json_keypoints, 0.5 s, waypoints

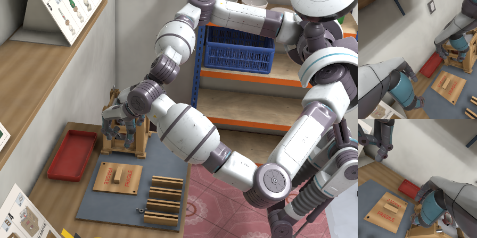R 764 182 250, -1 -1 -100, 100 -8 -1, 41, tips 21 27 153, 30 89 155, 6 89 155. L 784 377 306, 0 0 -100, -88 48 0, 32, tips 21 -22 153, 22 -94 155, 9 -54 93. Base. Camera 603 1638 1259, -1 -83 -56, -100 -4 7
{"right": {"points": [765.5, 182.6, 370.1, 733.9, 184.3, 250.3, 795.0, 179.7, 249.8], "thumb": [20.8, 27.3, 153.4], "index": [30.2, 88.6, 154.6], "middle": [6.2, 89.1, 154.8]}, "left": {"points": [784.1, 377.1, 425.7, 761.4, 389.3, 305.7, 807.0, 364.1, 305.8], "thumb": [21.3, -21.9, 152.9], "index": [21.6, -94.4, 154.8], "middle": [8.7, -54.4, 92.8]}, "base": [0.0, 0.0, 0.000]}

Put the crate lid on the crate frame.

{"right": {"points": [806.2, 247.9, 194.2, 775.4, 249.3, 74.3, 836.7, 246.9, 74.2], "thumb": [21.0, 27.0, 153.4]}, "left": {"points": [783.3, 393.5, 425.2, 760.1, 406.6, 305.3, 805.4, 380.7, 305.1], "thumb": [21.2, -22.1, 152.9], "index": [21.6, -94.7, 154.8], "middle": [8.7, -54.6, 92.4]}, "base": [-0.1, 0.0, 0.000]}
